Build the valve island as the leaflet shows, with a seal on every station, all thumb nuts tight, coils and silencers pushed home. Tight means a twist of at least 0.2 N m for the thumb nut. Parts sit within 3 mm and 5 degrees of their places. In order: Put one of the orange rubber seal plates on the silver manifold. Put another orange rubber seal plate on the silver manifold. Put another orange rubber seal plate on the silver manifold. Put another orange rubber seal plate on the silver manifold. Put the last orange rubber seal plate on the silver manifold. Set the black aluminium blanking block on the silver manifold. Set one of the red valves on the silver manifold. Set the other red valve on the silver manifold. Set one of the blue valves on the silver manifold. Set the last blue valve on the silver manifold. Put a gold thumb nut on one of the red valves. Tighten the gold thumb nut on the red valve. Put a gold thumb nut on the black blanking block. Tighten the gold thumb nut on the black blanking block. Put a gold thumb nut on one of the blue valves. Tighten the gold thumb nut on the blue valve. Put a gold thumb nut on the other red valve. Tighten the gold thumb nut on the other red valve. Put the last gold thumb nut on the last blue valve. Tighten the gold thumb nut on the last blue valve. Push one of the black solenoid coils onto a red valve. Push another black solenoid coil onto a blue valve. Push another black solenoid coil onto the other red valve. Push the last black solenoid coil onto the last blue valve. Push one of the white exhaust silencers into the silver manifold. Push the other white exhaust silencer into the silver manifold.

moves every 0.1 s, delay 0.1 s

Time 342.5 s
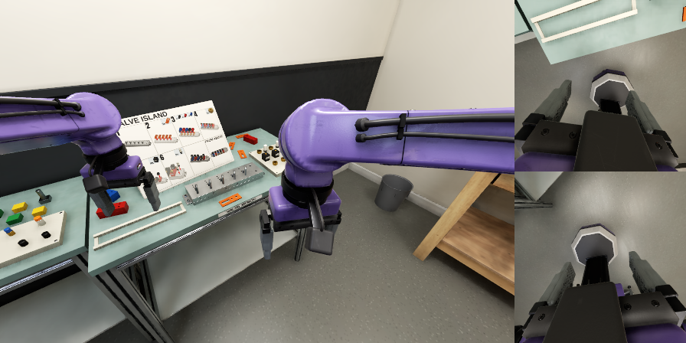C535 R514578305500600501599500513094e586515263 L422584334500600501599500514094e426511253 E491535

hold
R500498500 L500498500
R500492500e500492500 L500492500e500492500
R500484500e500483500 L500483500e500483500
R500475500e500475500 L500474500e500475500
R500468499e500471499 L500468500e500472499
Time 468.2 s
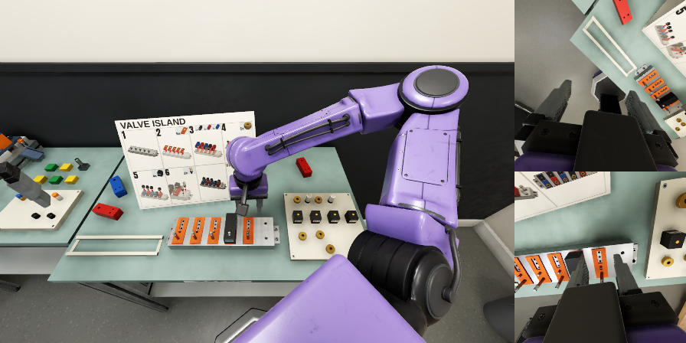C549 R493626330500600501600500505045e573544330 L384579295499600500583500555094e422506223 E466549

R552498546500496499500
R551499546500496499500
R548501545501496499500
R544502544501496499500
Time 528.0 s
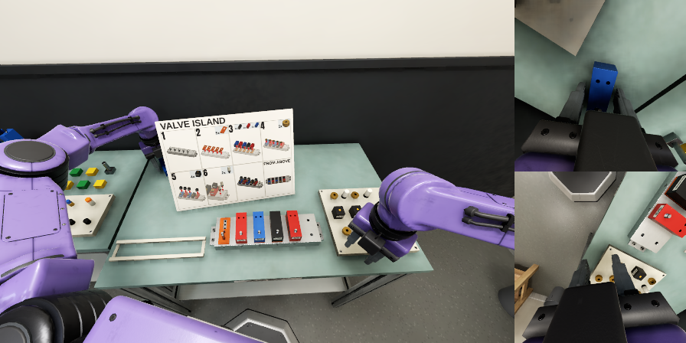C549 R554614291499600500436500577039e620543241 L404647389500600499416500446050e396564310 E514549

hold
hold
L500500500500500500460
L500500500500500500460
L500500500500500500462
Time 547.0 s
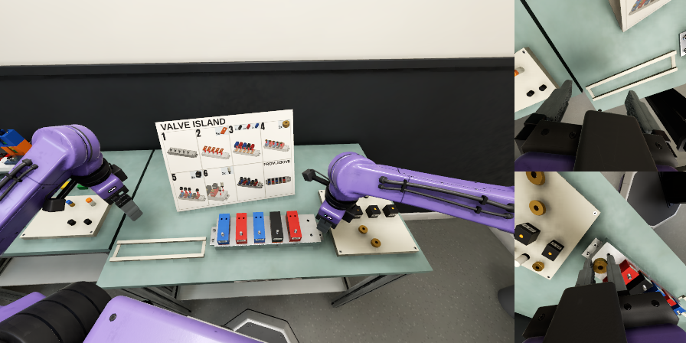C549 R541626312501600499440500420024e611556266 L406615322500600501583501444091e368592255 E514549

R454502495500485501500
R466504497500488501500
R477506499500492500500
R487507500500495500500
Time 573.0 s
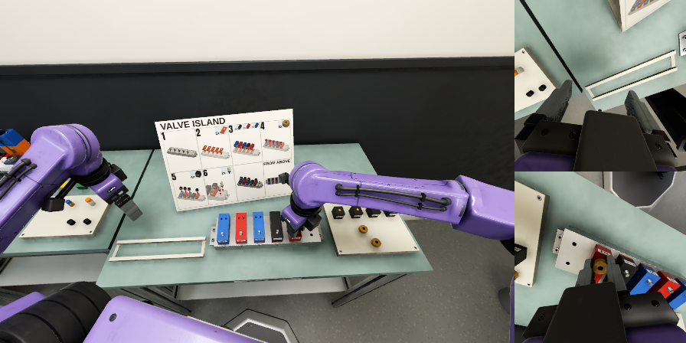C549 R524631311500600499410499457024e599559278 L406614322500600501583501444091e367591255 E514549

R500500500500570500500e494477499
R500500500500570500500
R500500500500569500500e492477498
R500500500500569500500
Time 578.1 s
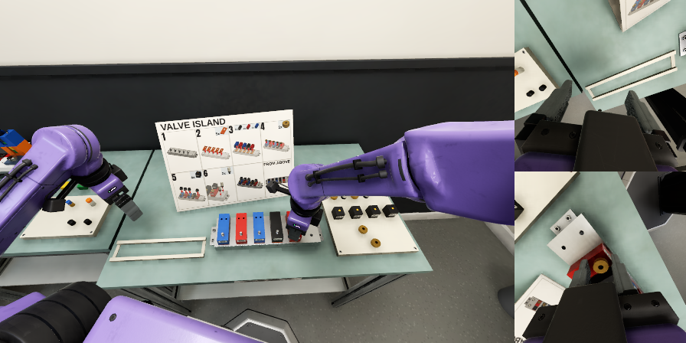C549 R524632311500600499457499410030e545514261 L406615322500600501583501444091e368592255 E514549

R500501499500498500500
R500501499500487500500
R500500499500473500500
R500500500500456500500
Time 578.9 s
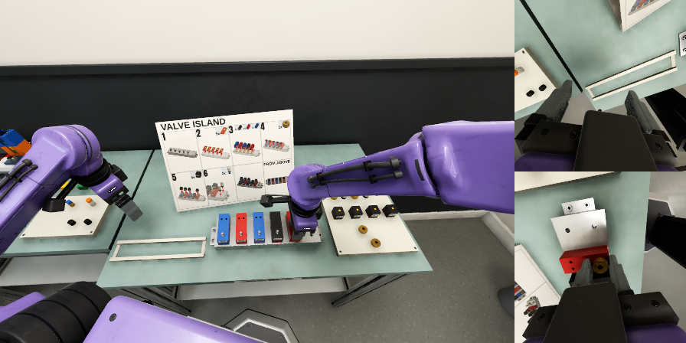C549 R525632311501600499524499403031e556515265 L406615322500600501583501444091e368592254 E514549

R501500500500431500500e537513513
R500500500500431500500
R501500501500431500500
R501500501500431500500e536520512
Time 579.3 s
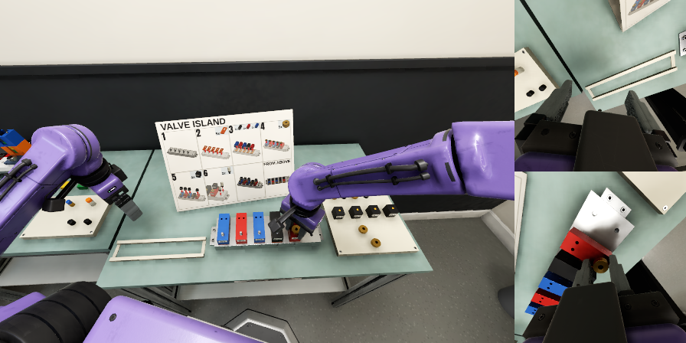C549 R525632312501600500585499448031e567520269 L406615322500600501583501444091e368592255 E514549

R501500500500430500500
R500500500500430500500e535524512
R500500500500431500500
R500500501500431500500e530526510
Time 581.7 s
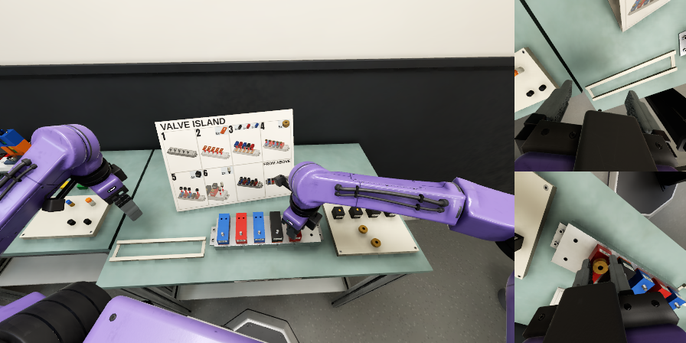C549 R524632311501600499440499420031e600567279 L406615322500600501583501444091e367592255 E514549

hold
hold
hold
hold
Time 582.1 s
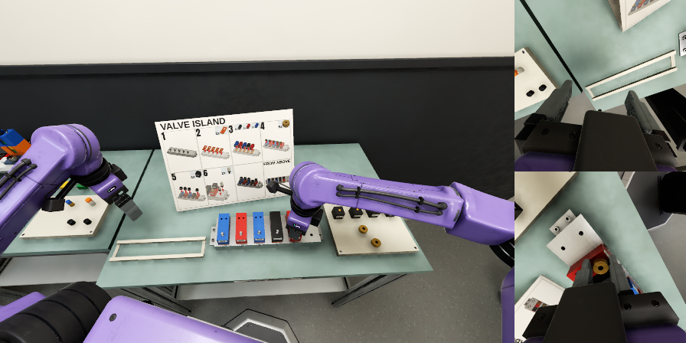C549 R524632311500600499457499410031e600568278 L406615322500600501583501444091e367592255 E514549

R500500500500500500493
hold
hold
R500500500500500500493
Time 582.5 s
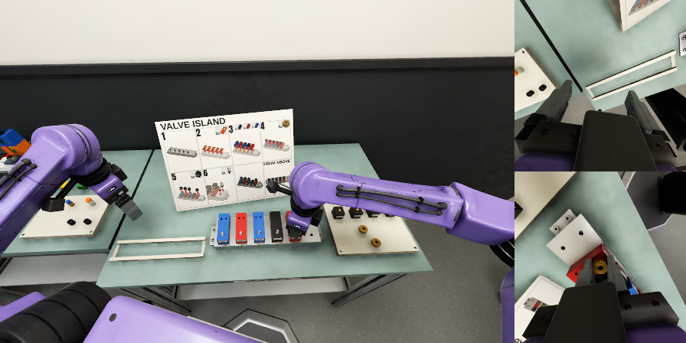C549 R524632311500600499457499410024e600568279 L406615322500600501583501444091e367592255 E514549

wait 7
R500501500
hold
hold
R500501500500513500500
R500501500500528500500
R500500499500545500500e498486500
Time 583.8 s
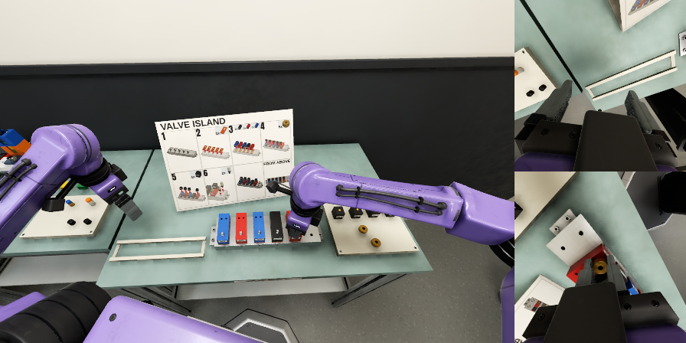C549 R524632311500600499451499413024e600567279 L406615322500600501583501444091e367592255 E514549

R500500499500557500500
R500500499500564500500e496481500
R500500499500568500500
R500500499500569500500e494478499
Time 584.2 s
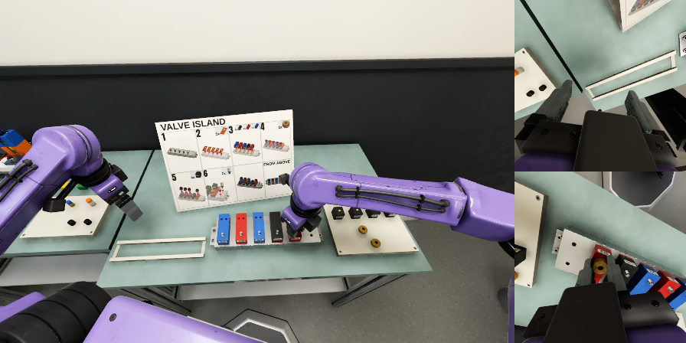C549 R524632311499600499414499449024e600563278 L406616322500600501583501444091e368592254 E514549

R500500499500570500500
R500500499500569500500e492477499
R500500499499569500500
R500500499499569500500e490477498
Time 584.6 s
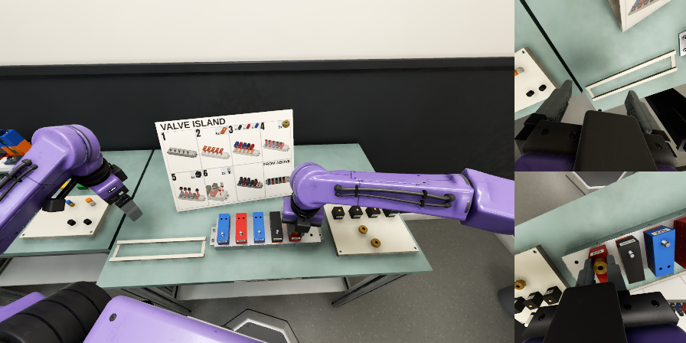C549 R523632311499600500406499533024e597553278 L406615322500600501583501444091e367592254 E514549

R499499499499570500500
R499499499500570500500e488476497
R499499500500570500500
R499499500500569500500
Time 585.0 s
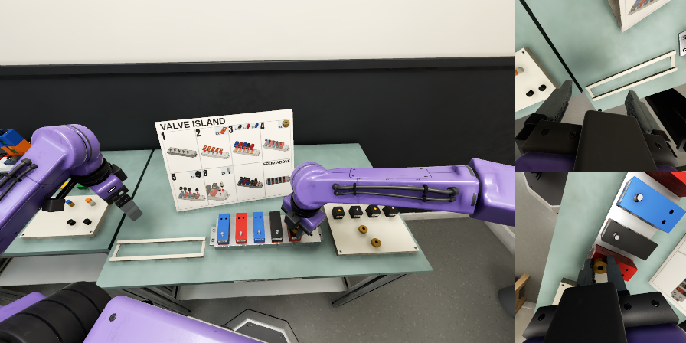C549 R522632312499600501456499590024e593545277 L406615322500600501583501444091e367592255 E514549

R499499500500568500500e484474496
R499499500500559500500
R499499500500547500500
R499499500500529500500
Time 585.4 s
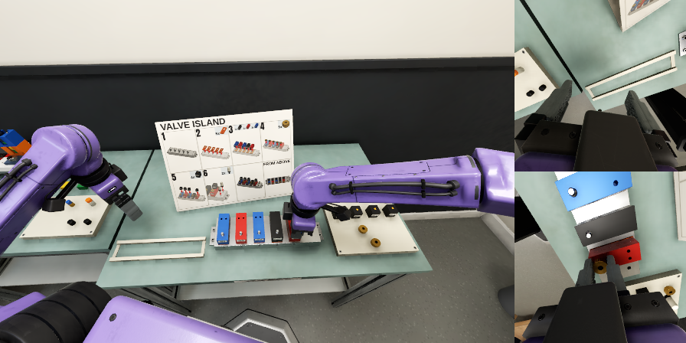C549 R523632313500600501526499597024e588538276 L406615322500600501583501444091e367592255 E514549

R499499500500515500500
hold
hold
hold
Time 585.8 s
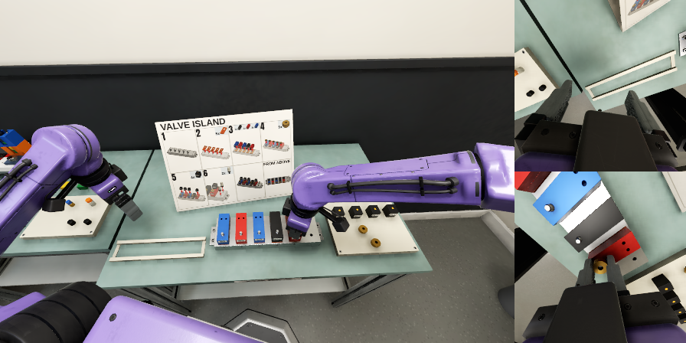C549 R523632313500600501544499590024e587536275 L406615322500600501583501444091e367592255 E514549

hold
R499499500500512500500
R499499500500526500500e493492498
R499499500500544500500
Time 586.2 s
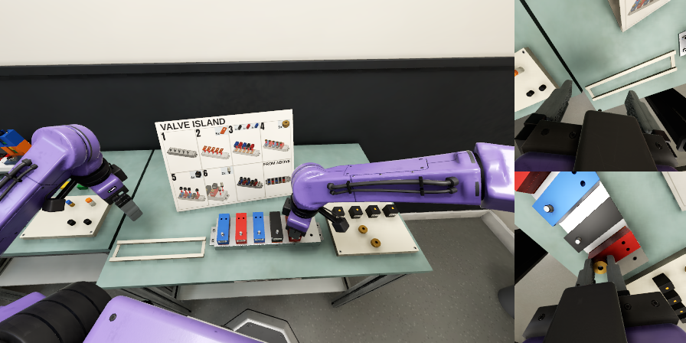C549 R523632313500600501546499589024e587535275 L406615322500600501583501444091e367592255 E514549

R499500500500556500500
R499500500500564500500e476477493
R499500500500567500500
R499499500500568500500
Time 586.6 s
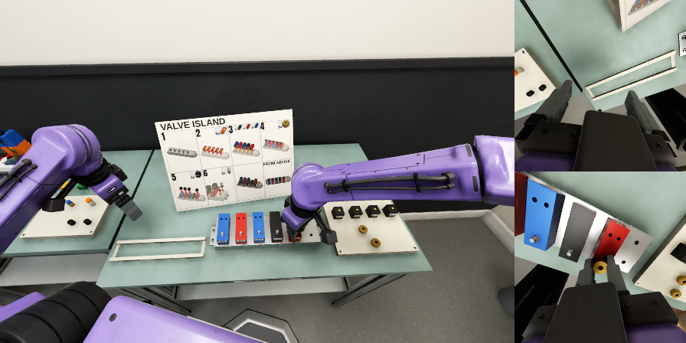C549 R524632313500600501586499551024e581529274 L406615322500600501583501444091e367592255 E514549

R499499500500566500500e471478490
R499499500500558500500
R499499500500546500500
R499499500500529500500
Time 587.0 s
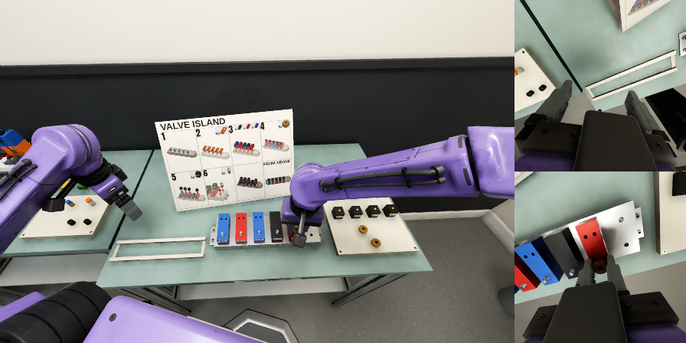C549 R525632313501600500597499474024e570521270 L406615322500600501583501444091e367592255 E514549

R499499500500515500500
hold
hold
hold
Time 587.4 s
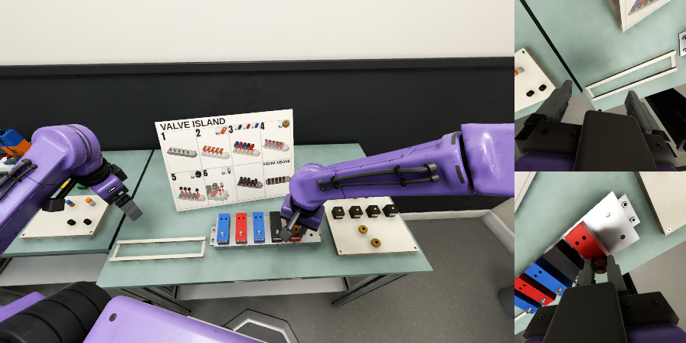C549 R525632312501600500590499456024e568520269 L406615322500600501583501444091e367592255 E514549

hold
R500499500500512500500
R500499500500526500500
R500499500500544500500e479490493
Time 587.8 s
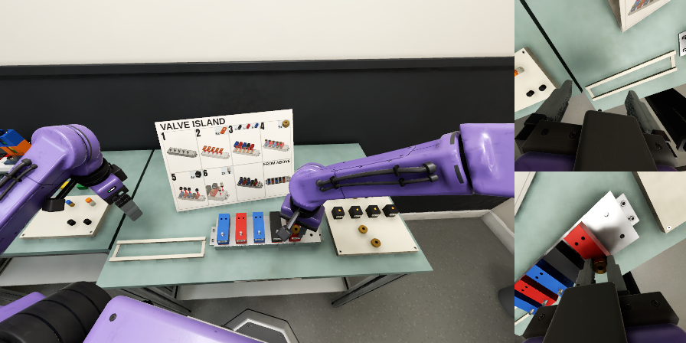C549 R525632312501600500585499447024e566519269 L406615322500600501583501444091e367592255 E514549

R500499500500556500500
R500499500500564500500
R500499500500567499500e466489488
R500499500500568499500
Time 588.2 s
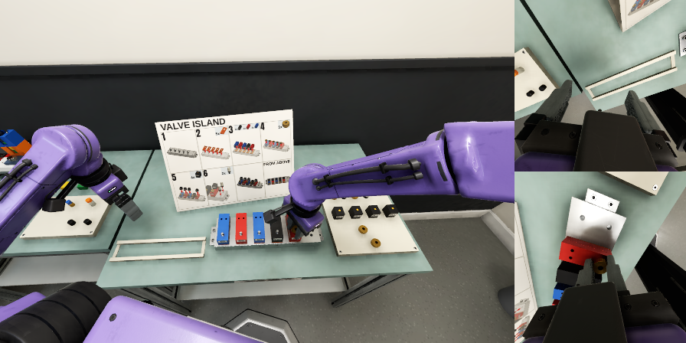C549 R525632311500600499534499406024e557516266 L406615322500600501583501444091e367592254 E514549

R501499500500566499500
R500499500500558499500
R500499500500546499500
R500499500500529499500
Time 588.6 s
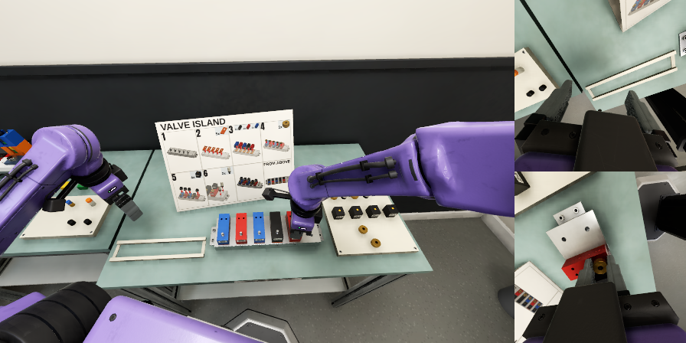C549 R525632311500600499469499405024e547514262 L406615322500600501583501444091e368592254 E514549

hold
hold
hold
hold
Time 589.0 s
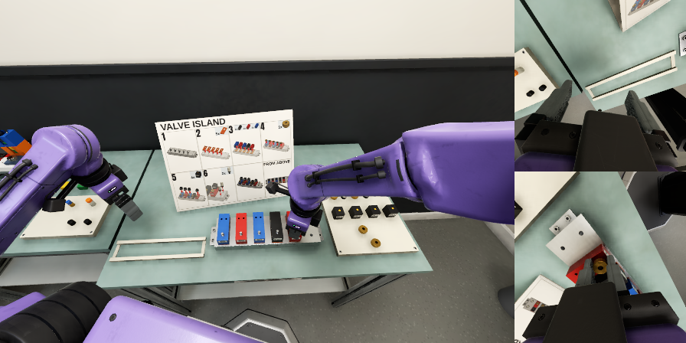C549 R524632311500600499457499410024e545514262 L406615322500600501583501444091e367592254 E514549

hold
hold
hold
R500498499
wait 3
R500498499500500500515
R500498499500501500507
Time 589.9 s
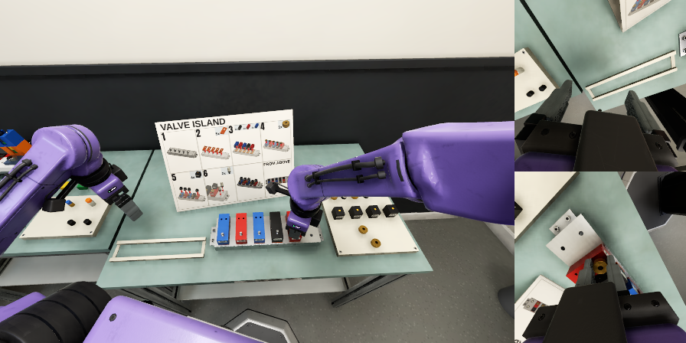C549 R524632311500600499457499410024e545514261 L406615322500600501583501444091e367592254 E514549

hold
R501500500
R501500500500498500500
R501500501500487500500e510501503
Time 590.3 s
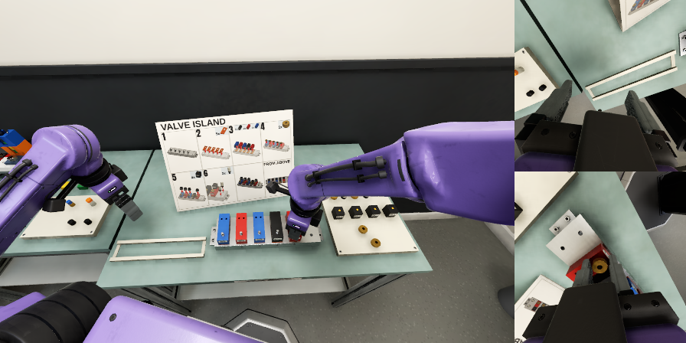C549 R524632311500600499456499410031e545514261 L406615322500600501583501444091e368592255 E514549

R500500500500473500500
R500500500500456500500
R500500500500443500500
R500500500500435500500e534506512
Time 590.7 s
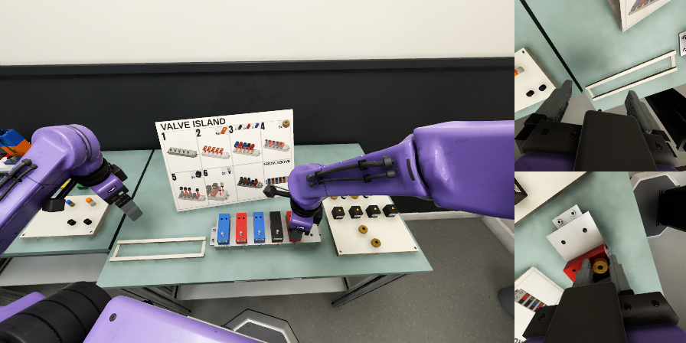C549 R525632311501600499479499402031e549514263 L406615322500600501583501444091e368592255 E514549

R500500500500432500500
R500500500500431500500
R500500500500430500500e537514513
R500500500500430500500
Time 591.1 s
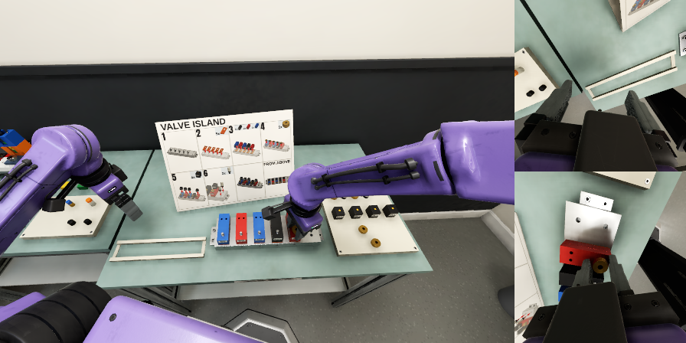C549 R525632312501600500550499414031e560516266 L406615322500600501583501444091e368592254 E514549

R500500500500430501500
R501500500500431501500e536520512
R501500500500431500500
R500500500500431500500e533524511
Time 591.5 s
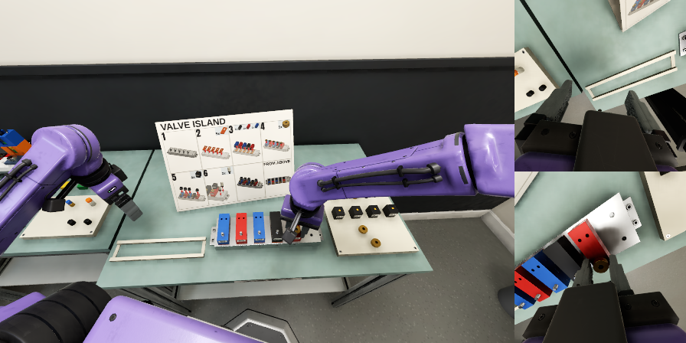C549 R525632313501600500599500484031e574524271 L406615322500600501583501444091e368592254 E514549

R500500500500431500500
R500500500500431500500e530528509
R501500501500430500500
R500500500500430500500e525528508
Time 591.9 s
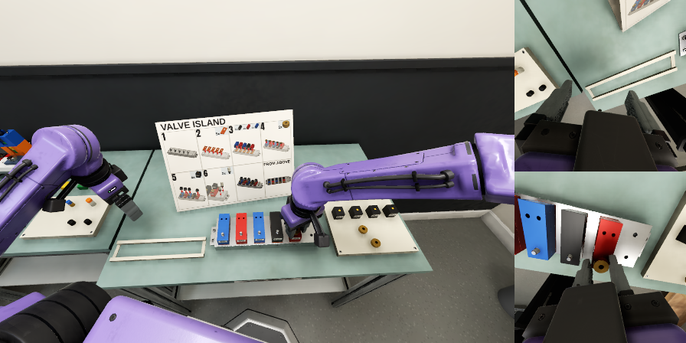C549 R524632313500600501582500558031e584532274 L406615322500600501583501444091e368592254 E514549

R500500500500430500500
R500500500500431500500e521528506
R501500500501431500500
R501500500501431500500
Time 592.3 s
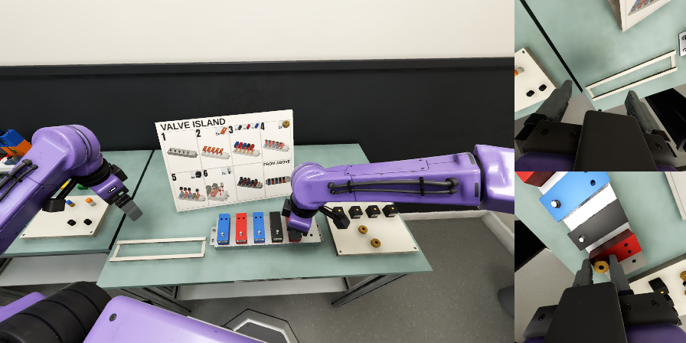C549 R523632312499600500526500596031e589539276 L406615322500600501583501444091e368592254 E514549

R501500500500430500500e515527504
R500500500500430500500
R500501500500430500500e513528504
R500501500500431500500
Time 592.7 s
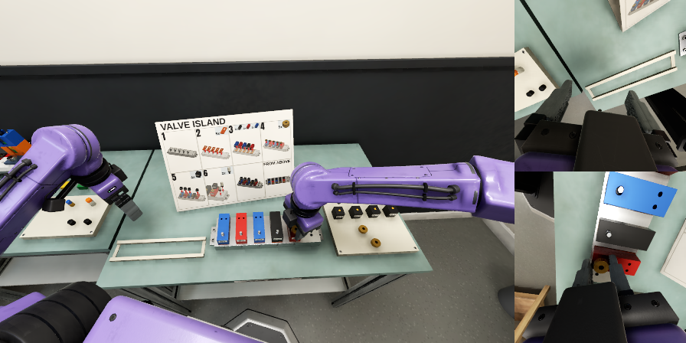C549 R523632312499600500443499582031e595549277 L406615322500600501583501444091e368592255 E514549

R500501500500430500500e510526503
R500500500500430500500
R500500500500430500500e508526501
R500500500500430500500
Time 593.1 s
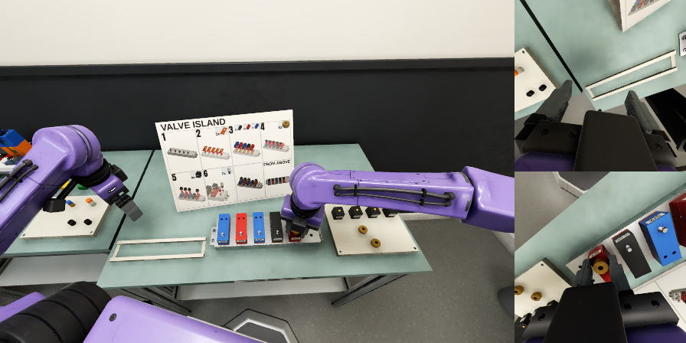C549 R523632311499600499402500518031e598557278 L406616322500600501583501444091e368592254 E514549

R500500500500431500500
R500499500500431500500e505524501
R500500500500432500500
R500500500500441501500
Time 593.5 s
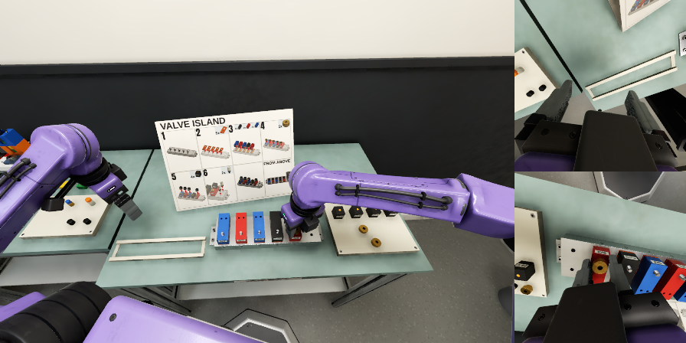C549 R524631310500600499417500444031e600564279 L406615322500600501583501444091e368591255 E514549

R500500500500453501500
R500500500500470500500
hold
hold
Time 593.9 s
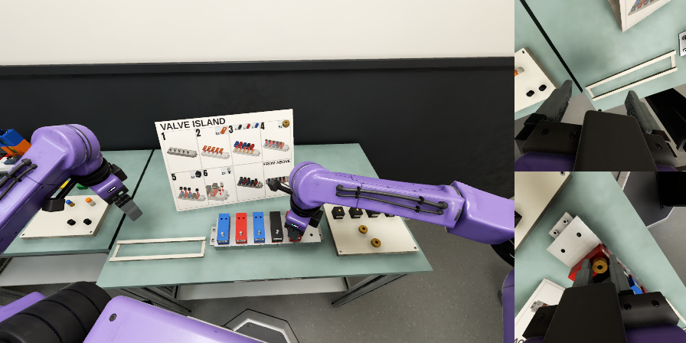C549 R524632311500600499454499411031e600568279 L406615322500600501583501444091e367592255 E514549

hold
hold
R501500500500500500493
hold
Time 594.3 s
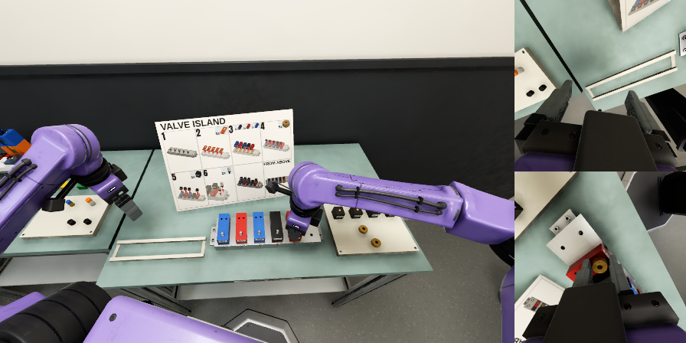C549 R524632311501600499457499410031e600568279 L406615322500600501583501444091e368592255 E514549

R500500499500500500493
hold
hold
hold
R500500499500513500500e501500500
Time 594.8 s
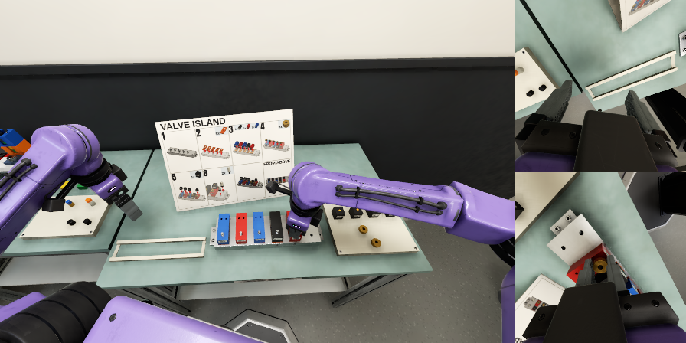C549 R524632311501600499457500410024e600568279 L406615322500600501583501444091e367592254 E514549

R500500499500527500500
R500500499500545500500
R500500499500557500500e498483499
R500500499500565500500
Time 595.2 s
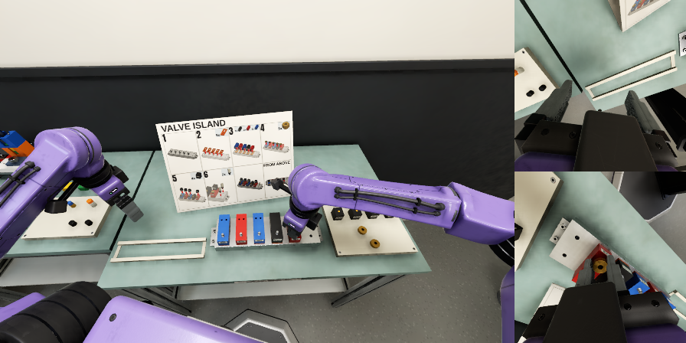C549 R524633311500600499432500427024e600568279 L406617322500600501583501444091e368593254 E514549

R500500499500568500500
R500500499500569500500e496478499
R500500499500568500500
R500500499500559500500
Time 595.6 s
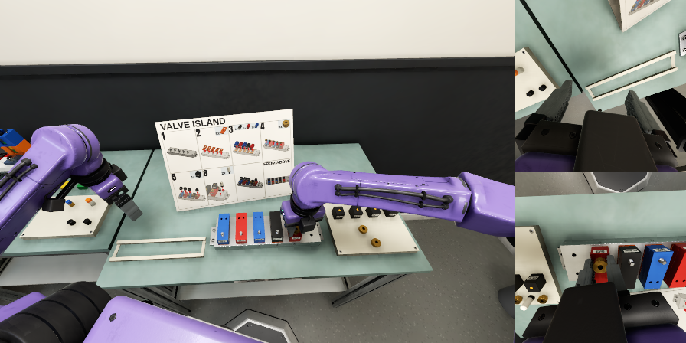C549 R523632311499600499400499501024e598558278 L406616322500600501583501444091e367592254 E514549

R499500499500547500500
R499500500500530500504e497491499
hold
hold
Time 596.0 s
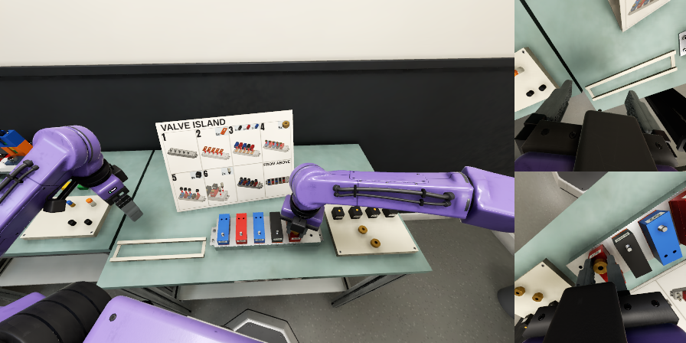C549 R523632311499600500409500542024e597554278 L406616322500600501583501444091e368592254 E514549

R500500501500502500504
hold
hold
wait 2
R500500500500513500500
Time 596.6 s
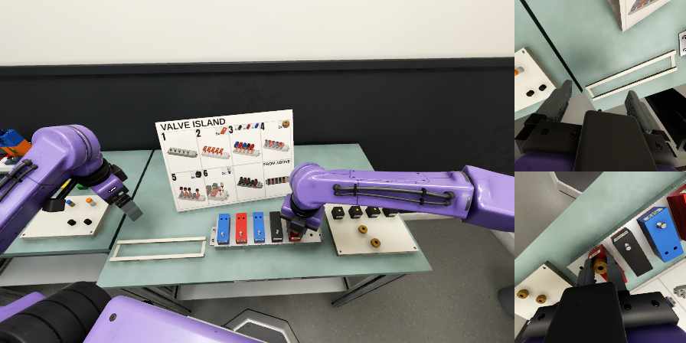C549 R523632311499600499410500543024e597554278 L406615322500600501583501444091e368592255 E514549

R499500501500527500500
R499500500500545500500e494484498
R499499500500557500500
R499499500500565500504e491478497
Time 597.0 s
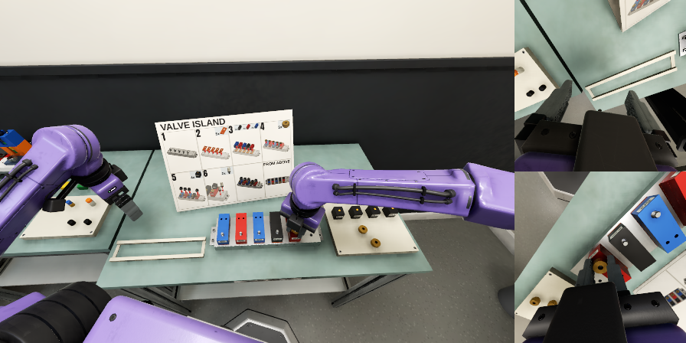C549 R522632311499600500427500569025e595549278 L406615322500600501583501444091e367592255 E514549

R500499500500568500500
R500499500500568500500e487475496
R501499500500567500500
R500499500500558500500e486478496
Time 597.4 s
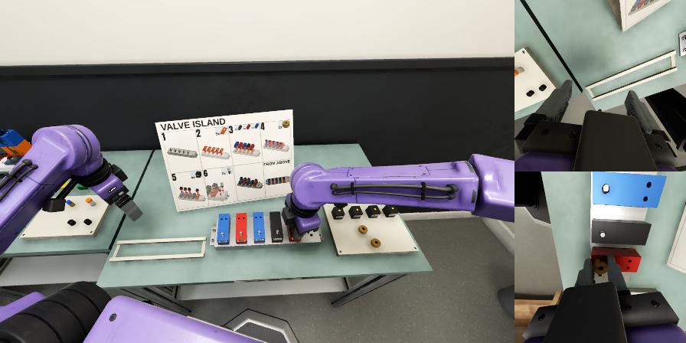C549 R522632312499600500493500600024e591542277 L406615322500600501583501444091e368592254 E514549

R501499500500547500500
R501500499500530500500
hold
R500500499
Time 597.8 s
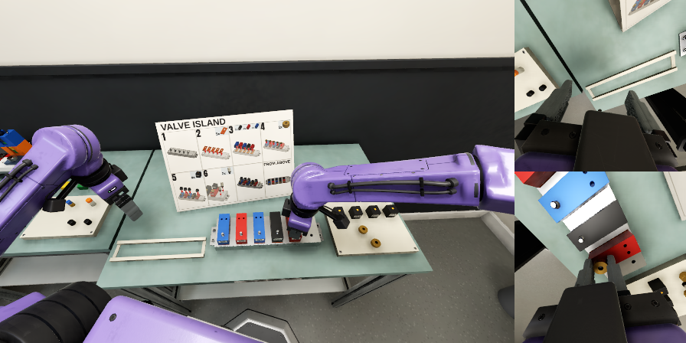C549 R523632313499600501539499592024e588537276 L406616322500600501583501444091e368592254 E514549

R500500499500502500504
hold
hold
hold
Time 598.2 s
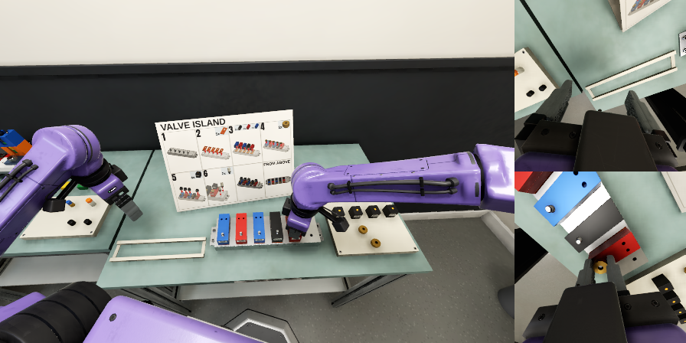C549 R523632313499600501543499590024e588537275 L406616322500600501583501444091e368592254 E514549

hold
R500500499500500500490
R500500499500501500500
R500499499500505500500
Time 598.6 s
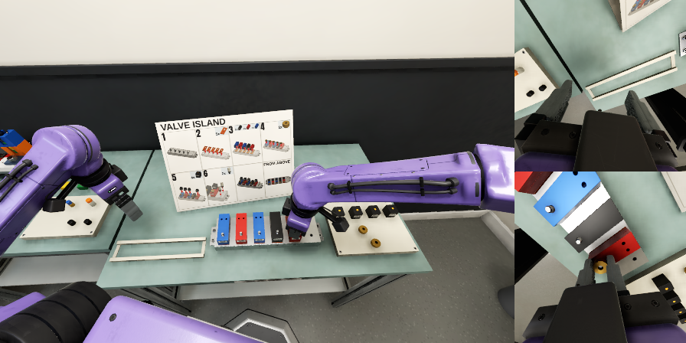C549 R523632313499600501544499590023e588537275 L406616322500600501583501444091e368592254 E514549

R500499499500512500500
R500499499500521500500e494493498
R500499499500529500500
R500499499500534500500
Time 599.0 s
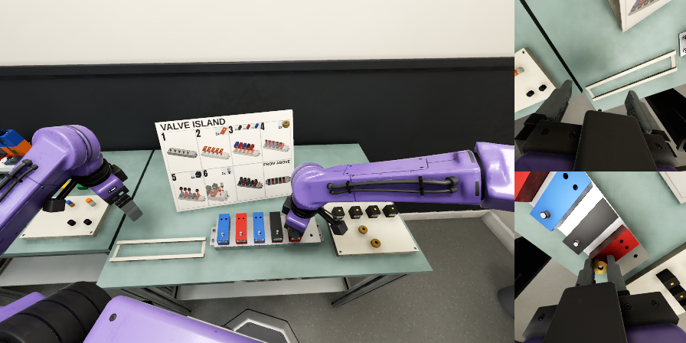C549 R523632313500600501559499581023e586535275 L406615322500600501583501444091e368592254 E514549

R500499499500536500500e488487497
R500500499500537500500
R500500500500536500500
R500499499500532500500
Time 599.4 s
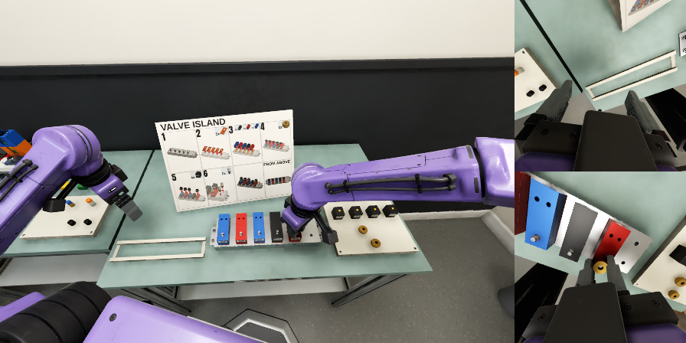C549 R524632313500600501585499553024e582531274 L406616322500600501583501444091e367592254 E514549

R500499499500526500500
R500499500500517500500
hold
hold
